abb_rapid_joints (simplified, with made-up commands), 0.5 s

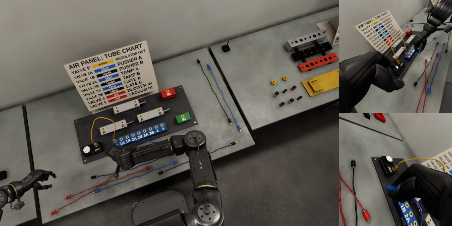R joints 60 20 -87 108 32 -66 56, 442 82 133, -2 5 -100, 80 60 2, 4, tips 14 28 104, 13 49 106, 6 38 53, -8 35 47, -18 35 42. L joints 97 93 -102 112 123 -57 -20, 401 330 269, -24 -35 -91, -82 57 0, 14, tips 13 -21 104, 13 -58 105, 6 -37 63, -8 -34 55, -18 -33 50. Torso joints 848. Base. Camera 186 -123 1220, 33 -11 -94, -34 -94 -1
T_ROB_R: MoveAbsJ [60.2,20.0,-86.5,108.1,32.2,-66.2,56.3], v10, fine, tool0;
T_ROB_R: g_MoveTo 3.7;
T_ROB_R: Set_thumb [13.7,27.5,104.2];
T_ROB_R: Set_index [13.1,49.5,105.6];
T_ROB_R: Set_middle [5.8,38.3,53.0];
T_ROB_R: Set_ring [-8.0,35.3,46.8];
T_ROB_R: Set_little [-18.1,35.1,42.3];
T_ROB_L: MoveAbsJ [96.7,93.0,-102.4,111.5,123.4,-56.6,-20.5], v10, fine, tool0;
T_ROB_L: g_MoveTo 14.0;
T_ROB_L: Set_thumb [12.6,-20.7,104.1];
T_ROB_L: Set_index [13.1,-57.6,105.1];
T_ROB_L: Set_middle [5.6,-37.0,62.7];
T_ROB_L: Set_ring [-8.2,-33.9,55.4];
T_ROB_L: Set_little [-17.6,-33.0,49.8];
Set_torso [848.2];
Set_base [0.0,0.0,0.0];

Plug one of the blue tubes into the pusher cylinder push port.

T_ROB_R: MoveAbsJ [72.8,28.7,-94.5,99.3,38.5,-50.0,22.3], v300, fine, tool0;
T_ROB_R: g_MoveTo 0.0;
T_ROB_R: Set_thumb [14.7,35.5,101.7];
T_ROB_R: Set_index [14.6,40.9,103.0];
T_ROB_R: Set_middle [5.8,37.3,53.5];
T_ROB_R: Set_ring [-8.6,35.8,47.9];
T_ROB_R: Set_little [-18.1,35.1,43.3];
T_ROB_L: MoveAbsJ [96.7,93.0,-102.4,111.3,123.7,-56.8,-20.7], v10, fine, tool0;
T_ROB_L: Set_thumb [12.7,-20.5,104.1];
T_ROB_L: Set_index [13.1,-57.7,105.1];
T_ROB_L: Set_ring [-8.3,-33.8,55.4];
T_ROB_L: Set_little [-17.4,-33.0,49.9];
Set_base [0.1,0.0,0.0];
